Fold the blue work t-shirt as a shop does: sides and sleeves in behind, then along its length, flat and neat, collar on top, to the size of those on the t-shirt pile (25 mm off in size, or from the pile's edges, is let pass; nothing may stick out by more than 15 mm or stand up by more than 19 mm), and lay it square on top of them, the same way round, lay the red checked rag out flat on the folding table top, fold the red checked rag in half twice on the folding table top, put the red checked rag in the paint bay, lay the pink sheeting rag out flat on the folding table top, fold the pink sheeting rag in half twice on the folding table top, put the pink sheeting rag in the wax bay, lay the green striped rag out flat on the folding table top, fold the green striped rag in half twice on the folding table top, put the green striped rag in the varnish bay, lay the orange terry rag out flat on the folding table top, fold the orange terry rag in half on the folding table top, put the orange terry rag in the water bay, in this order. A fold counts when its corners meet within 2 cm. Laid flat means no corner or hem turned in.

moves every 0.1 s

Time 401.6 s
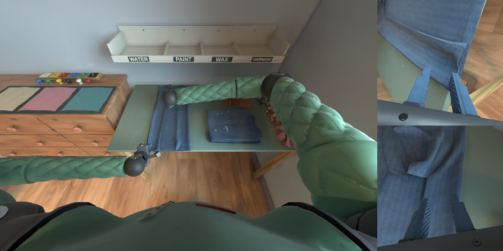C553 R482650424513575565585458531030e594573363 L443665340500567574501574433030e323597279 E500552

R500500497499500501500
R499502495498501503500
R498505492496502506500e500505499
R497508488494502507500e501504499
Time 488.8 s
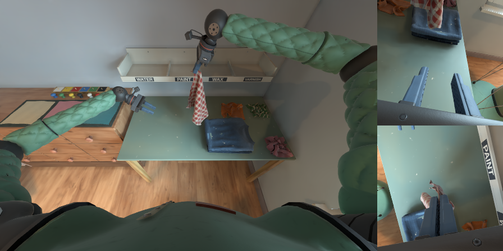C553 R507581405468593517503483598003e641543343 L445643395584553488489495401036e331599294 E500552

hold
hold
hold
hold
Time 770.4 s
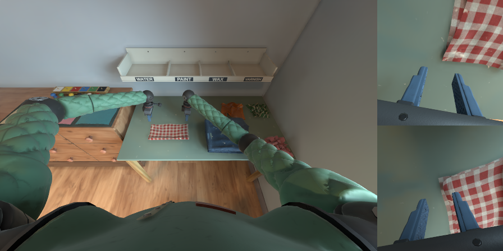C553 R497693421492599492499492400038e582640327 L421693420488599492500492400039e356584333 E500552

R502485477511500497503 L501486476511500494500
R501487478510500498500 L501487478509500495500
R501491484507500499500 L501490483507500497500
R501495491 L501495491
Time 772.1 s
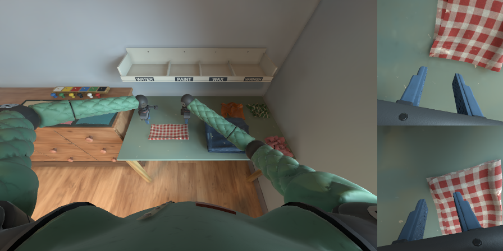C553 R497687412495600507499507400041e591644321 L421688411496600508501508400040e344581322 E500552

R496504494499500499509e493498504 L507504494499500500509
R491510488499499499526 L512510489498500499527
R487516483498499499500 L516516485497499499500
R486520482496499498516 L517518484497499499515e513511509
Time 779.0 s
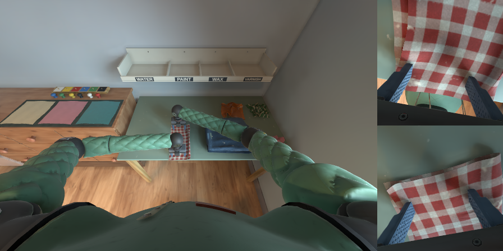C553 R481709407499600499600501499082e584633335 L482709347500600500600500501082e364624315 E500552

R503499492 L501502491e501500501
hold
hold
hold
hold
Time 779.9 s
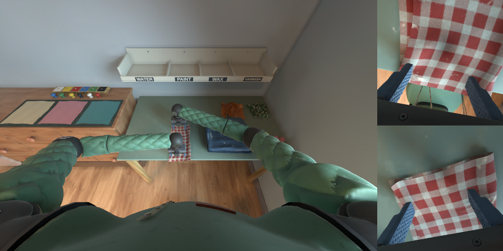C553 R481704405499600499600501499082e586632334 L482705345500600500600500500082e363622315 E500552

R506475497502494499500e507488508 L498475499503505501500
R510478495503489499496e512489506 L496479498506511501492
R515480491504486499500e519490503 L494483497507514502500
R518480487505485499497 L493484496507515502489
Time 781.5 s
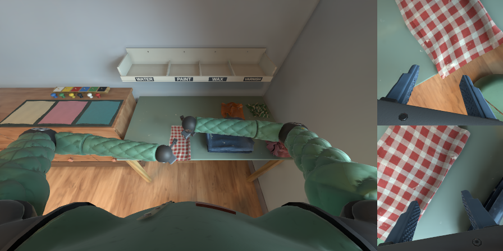C553 R501685376501595531568477570064e623617330 L470688339500591541568530433063e349606315 E500552

R501503477508487494500 L498503496507513507500e504495507
R501504475508486494500 L498505496507513507497
R501506474507486495500 L498505497507513508507
R501506475507486495500 L499506497507513508500
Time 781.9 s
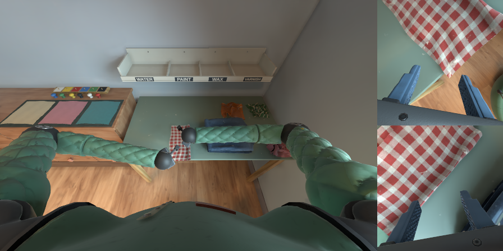C552 R501687366502591542549463579061e624617330 L469691338499587550549544425060e350605317 E500552

R501507475508486494500 L499507496508513508500
R501507476508486494497e499498502 L499507496508513507500
R500507476507486494500 L499507497507513507500
R500506478507486495496 L499507498507513508496
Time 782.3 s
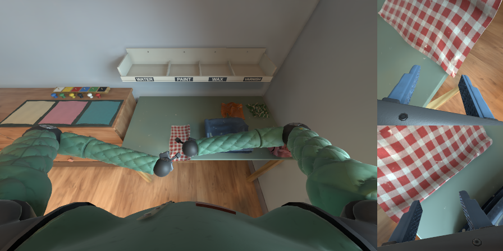C552 R501691355500585552528450582058e625617330 L468694337501580559529557423060e351606318 E500552

R500508478507486494500 L500507498507514508500e506497508
R501509479508486494500 L501507498507514507495e506496508
R501509482508487495500 L501507500507513507500e506497507
R501509482507487495500 L501508500508513508500e506498508
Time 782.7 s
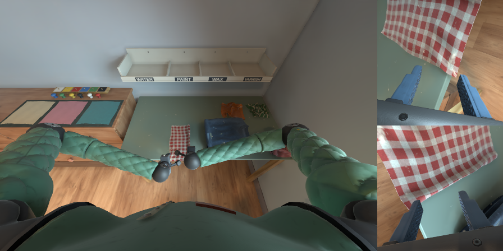C552 R501695346495579561506439579056e624618329 L468698337505574567505567426055e353605320 E500552

R500508485507488495500 L501508499507511506500
R499509486508491496503 L501508499506508505500
R498510488508495498500 L501508500506504503500e504508498
R496511490508498499500 L502509500505502501500e501513492
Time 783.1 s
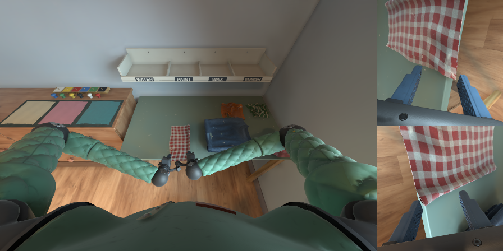C552 R500700340490572569492430571059e623621329 L468702337509567574491574433055e355607321 E500552

R495513491508500500495 L502510500505501500500e500515489
R494514492508500501500 L503509501505500500500e501515490
R495512494506500500500 L502507500504500500500
R496509495504500500500 L502505500
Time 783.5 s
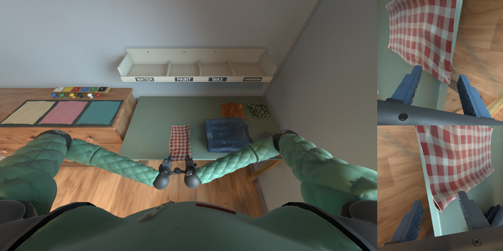C552 R498706338490564577491423563054e618627326 L469707338509562578490578439055e356613317 E500552

R498504497 L502502500501500500500
R500501499501500500500
hold
hold
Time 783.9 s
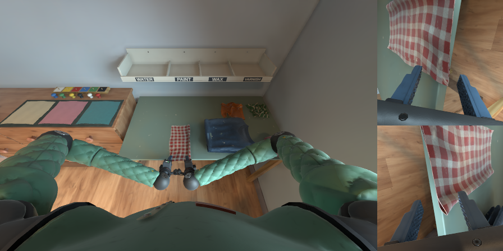C552 R497708337490562578491422561054e616629326 L469708338509562578491579439055e356614317 E500552

R502505502e499498503 L498505500
R503511504e499499502 L497511500
R503511503e499501500 L498511499
R502510501e498501499 L499509499
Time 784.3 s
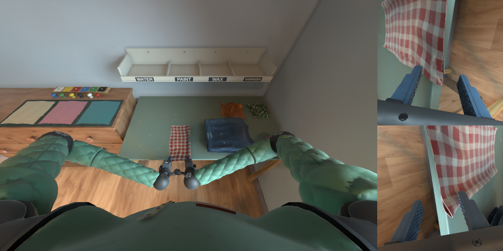C552 R498711339490562578491422561054e616629326 L468711338509562578491579439055e356615316 E500552

R501508500 L500507499
R501506499 L500506499
R500505499 L500504499
R500503499 L501503500
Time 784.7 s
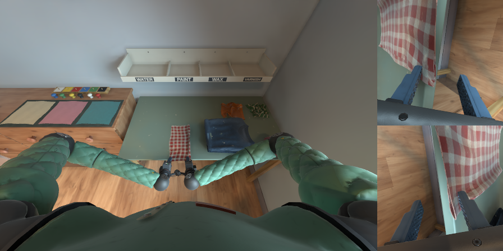C552 R498715339490562578491422561054e615630325 L468715338509562578491579439055e357616316 E500552

R501501497502500500500 L501501499502500500500
R502501495503500500500 L501500497503500500500
R501501494503500500500 L501500496503500500500
R501500494503500500488 L500500497504500500488
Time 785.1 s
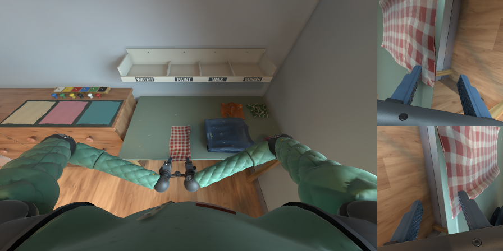C552 R498715338490559580492419558055e615632324 L468715338510559580491581442055e358618315 E500552

R501498497504500500500 L500498499505500500500
R501496502506500500478 L501496502506500500478
R500495504507500500500 L501497502506500501500e505503503
R501498502506500500487 L501498503506500501489
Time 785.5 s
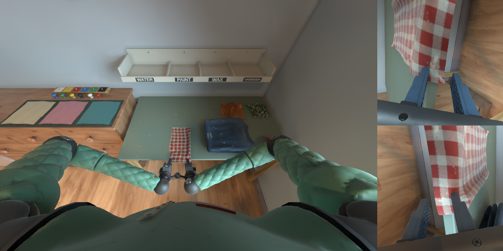C552 R498714338490552585492414551033e613633324 L468714339510551586491586450033e359620315 E500552

R501495503506500500500e496500503 L501495504506500500500
R501494503506500500490e495499503 L501494503506500500490
R500493502506500500500e496500502 L501494502506500500500
R501493500505500500494e497501501 L501494500505500500493
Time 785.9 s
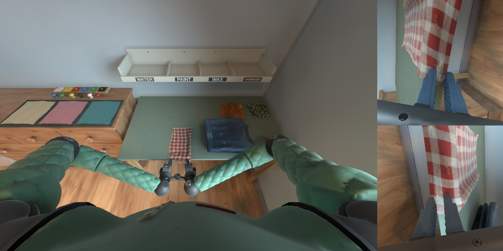C552 R498712339490544589491410543013e612634324 L468712339510543590491590458013e360621314 E500552

R501493498503500500500e499500501 L501493499
R500493497501500500495e499498501 L501492499501500500495
R500493497e500498502 L501493498
R500494498e500498502 L501495497
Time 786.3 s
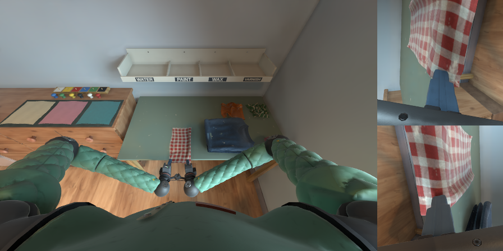C552 R497710338490542590491409541000e612633324 L468709339510541591491591460000e359621314 E500552

hold
R501498499
hold
hold
hold
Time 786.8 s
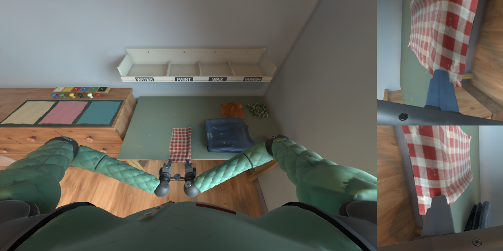C552 R497709338490542590491409541000e612633324 L468709339510541591491591460000e359621314 E500552

R500493500498500500500 L501492499497500501500
R500487501494500500500 L501486500494500501500
R501482503490500500500 L501484504490500500500
R502482506487500500500e512481510 L501484508487500500500e491477511
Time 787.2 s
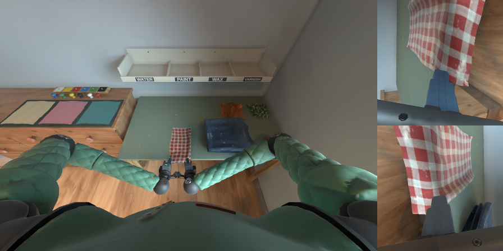C552 R497704339490549587491413548000e615630326 L468705340509549587490587452000e356617315 E500552

R501485515485500501500e512476514 L503485518485500500500e493472516
R500489526485500501500e510474515 L504488528485500500500e496471519
R499493534485500500500e508474516 L504492534485500500500e499471520
R498496536485500500500e504475516 L504495536485500500500e501472520
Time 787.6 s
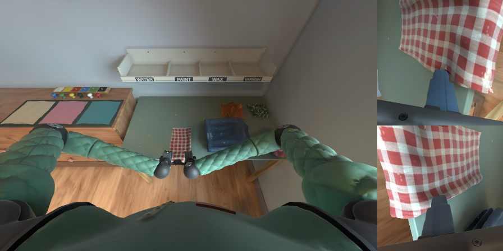C552 R497700349490567573492426567000e619620332 L469700351509567574490575434000e354605322 E500552

R498499535486500500500e502478515 L502499534486499500500e503476518
R499502531489500500500e500482512 L501504530489500500500e506481516
R500506525491500500500e498487510 L501508524490500500500e507486514
R501509518492500500500 L501509518492500500500e508491512
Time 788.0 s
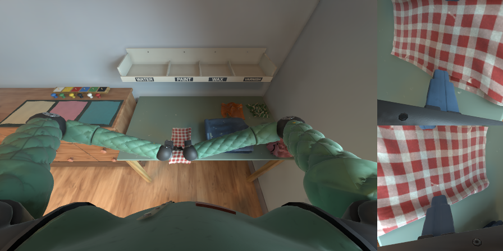C553 R496702363490579560492439579000e619612336 L470703364509579561491561421000e356597327 E500552

R501509510495500500500 L501509510495500500500
R501507504 L501507504
R501508500 L501507501
R501507500 L501507499
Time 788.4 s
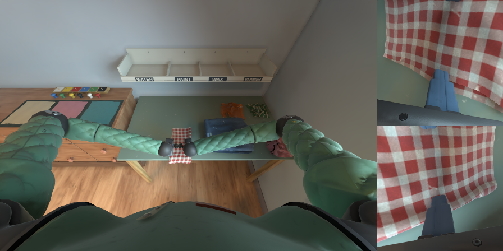C553 R496706366490582557492443582000e619612336 L470707367509582557491558419000e357597329 E500552

R501506500 L501505499
R501504500 L501503500
hold
hold
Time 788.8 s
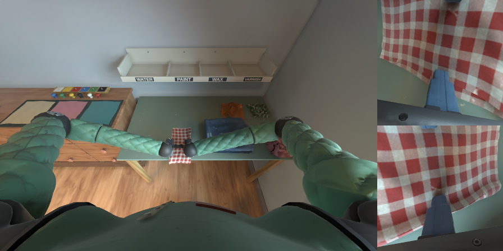C553 R496708367490582557492443581000e618613336 L470708367509582557491558419000e358598329 E500552

R500499498
hold
hold
R501499503 L500500503
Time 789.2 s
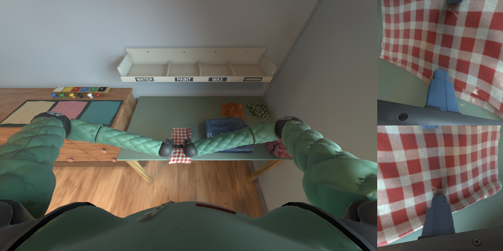C553 R496708367490582557491443581000e618613336 L470708368509582557491558419000e358598329 E500552

R501499506 L500500507
R501499507 L501500509
R501499507 L501500509
R501499508 L500499509
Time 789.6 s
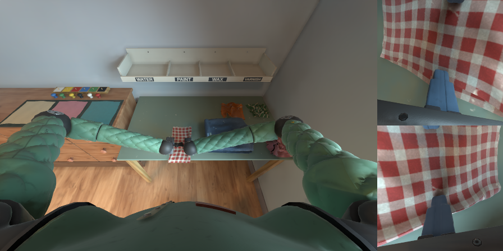C553 R496708370490582557492443581000e618613337 L470708372509582557491558419000e359597330 E500552

R501498507 L500499508e504496506
R500498504 L500499505
hold
hold
hold
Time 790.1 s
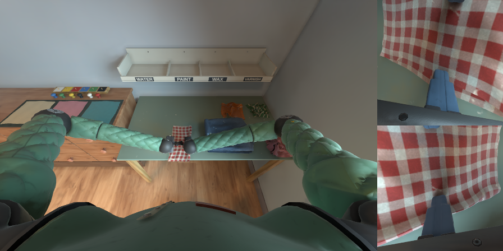C553 R496708372490582557492443581000e618612337 L470708373509582557491558419000e359596331 E500552

R501495499 L501496499
R501492499 L501492499
R501489500e500493505 L501488500501500500500
R501486498502500500514e500493504 L501485498502500500514
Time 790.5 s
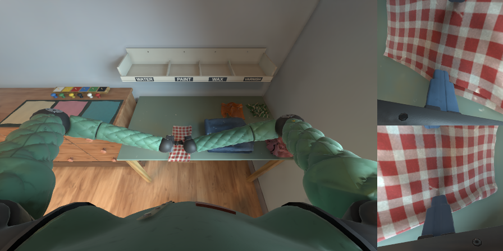C553 R496705372490582557492443581000e618611338 L470705374509581557491558419000e358595331 E500552

R501484490506500500508e502499499 L500484489506500500508
R502485479510500500510e503507494 L499484479510500500510
R502486468512500500500e503513491 L498485467512500500500
R502487461512500500500e501516489 L498484460512500500500
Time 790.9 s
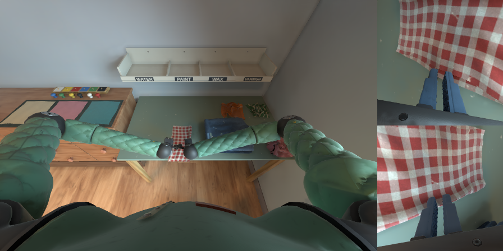C553 R497699363490574566491433574010e620613335 L469699365509574567491568427010e354597326 E500552

R501491459512500500505e498518488 L498488457512500500505
R501494459513500500512e495520488 L500493459513500500512
R501499458513500500500e493523487 L500500458514500501500
R502503458513501500506e491525486 L500505457514500501506e505528485
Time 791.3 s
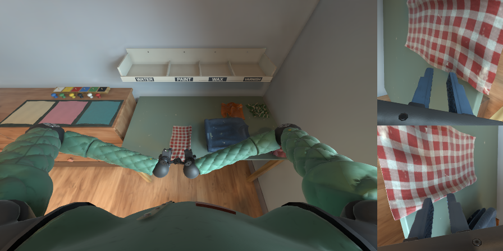C552 R497697346490561579491420560022e619622330 L468696348509560580491580441022e353607319 E500552

R502507460513501501500e489525485 L501507459513500500500e508528486
R501510463513500501506 L501509463513500500506e510528487
R501512471513500500500e492528478 L501513471513500500500e511528487
R500512482513500500504e498529472 L501514481513500500504e507527482
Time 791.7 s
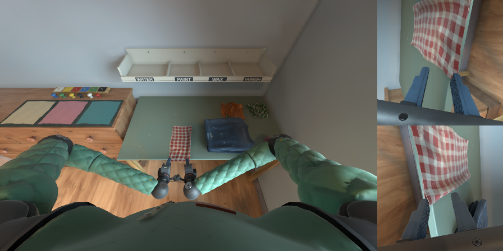C552 R497701331490544589492410544034e614634322 L468701333509544590491590457034e356619313 E500552

R501515490511500500500e502526471 L501516489511500500500e503527476
R502517494510500500500e502522473 L500518492510500501500e502525475
R501516496508500500500e499516481 L500516495508500501500e504518484
R500512498505500500500 L501512498505500500500
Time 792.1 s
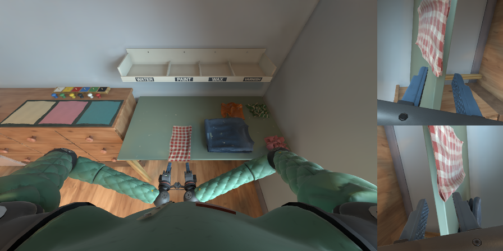C552 R497708329490531595492405530038e614644312 L468708330509530595490595471038e358630304 E500552

R500506499503500500500 L501507500
R501502499501500500505 L501501500501500500505
hold
hold
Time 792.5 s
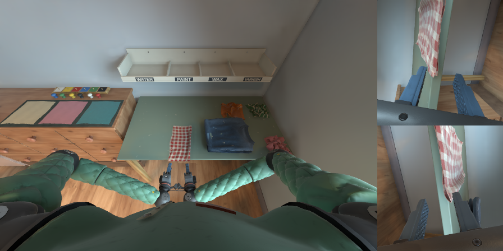C552 R497711328490528595492404528042e613645310 L468710329509527596491596473043e359631303 E500552

L501499499500501500497
R501498499500500500497 L501499499
hold
R501499500
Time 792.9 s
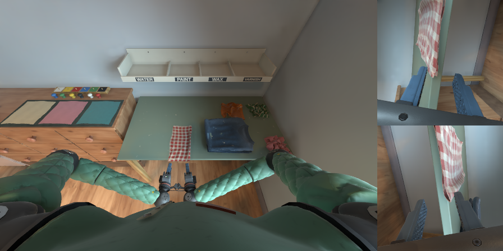C552 R497710328490528595492404528042e613645311 L468710329510528596491596473040e359631303 E500552

hold
hold
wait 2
R501499500
hold
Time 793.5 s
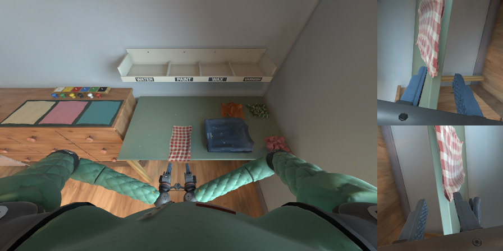C552 R497710329490528595492404528040e613645311 L468710329510528596491596473040e359631303 E500552

hold
R501499499
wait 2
R500499504 L500498505
R500499509 L499498510
R500498511 L499498512
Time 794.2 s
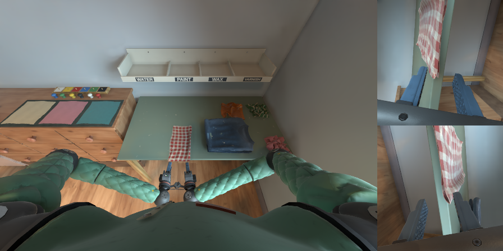C552 R497711331490528595492404528040e614644311 L468710332510528596491596473040e358630303 E500552

R500498511 L499499512
R500498512e499494508 L499499511
R500498512e498494509 L500498510e502496507
R499498513 L500498511e502495508
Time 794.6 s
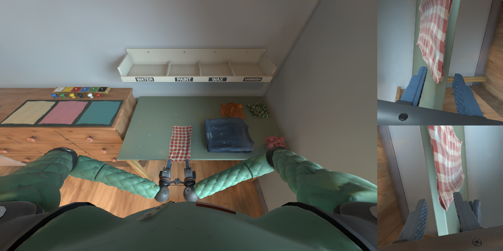C552 R497710336490528595492404528040e613642314 L468710337510527596491596473040e358628305 E500552

R500499511500500500490 L500499511500499500490e502497506
R501498506 L500499507
R501498501500500500480 L501498502500500500480
R500497499 L501497499
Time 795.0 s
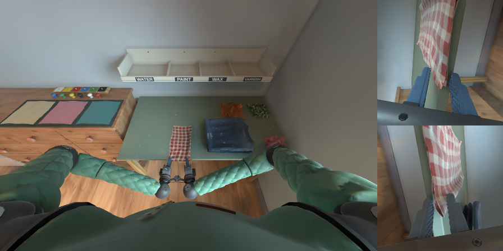C552 R497710340490528595492404528020e613641315 L467710340509528596491596473021e358627306 E500552

R500497499500500500491 L501497499500500501491
R501497499
R501498499500500500495 L501498500500500500495
R501497500 L500497500
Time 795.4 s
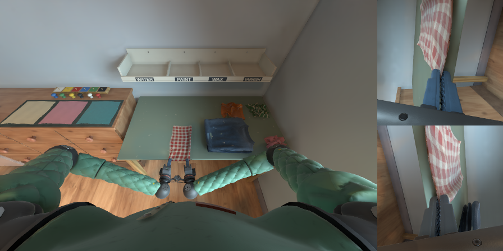C552 R497709340490529595491404528003e614641315 L467709341509528596490596473004e358627306 E500552

L500497500500500500495
R501498501 L501497500
R501498501 L501497500
L500498500
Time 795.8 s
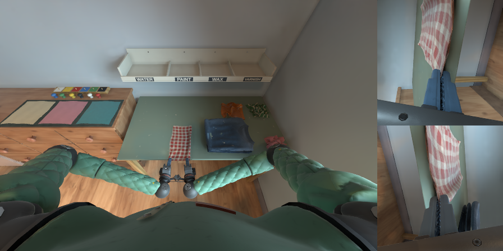C552 R497709340490529595491404528003e614641315 L467709341509528596490596473003e358627306 E500552

hold
hold
hold
R500497500497500500500 L501496499497500500500
R500495501493500500500 L501494500493500500500
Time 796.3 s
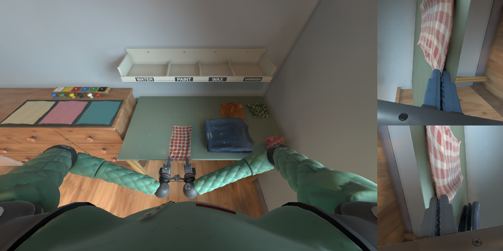C552 R497708340490530595491405530003e614640315 L467708341509530595491595471003e357626306 E500552

R501491502488500500500 L501492502488500500500
R500489503485500501500e511485509 L501490503485500500500e490480509
R501488504484500501500e511483511 L501488504484500500500e490477511
R501487504483500500500e511483510 L500488505483500500500e490477511
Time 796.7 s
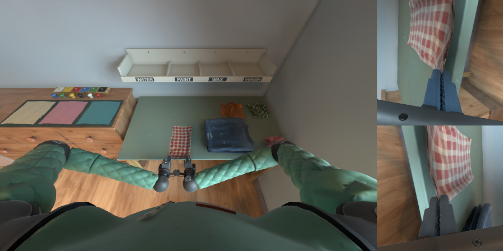C552 R497705342490549587492413549003e619635318 L467705343509548587491587452003e353619309 E500552

R501487504483500500500e511484510 L501488505483500500500e490477511
R502486504483500500500e510483511 L501486505483500500500e491476511
R502486505484500500500e509481512 L501486505483500500500e493476512
R501484507484500500500 L502485506483500500500e495474515
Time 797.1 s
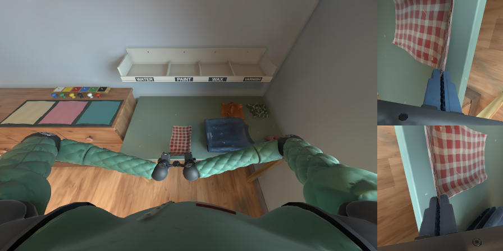C552 R497699344490569571492428569003e623628322 L467700345509569572491573432003e349609313 E500552

R502482509483500500500 L502482507483500500500
R502481510483500500500 L501480509483500500500
R502479512483499500500 L502478511483500500500
R502479512483499500500 L502479513484500500500
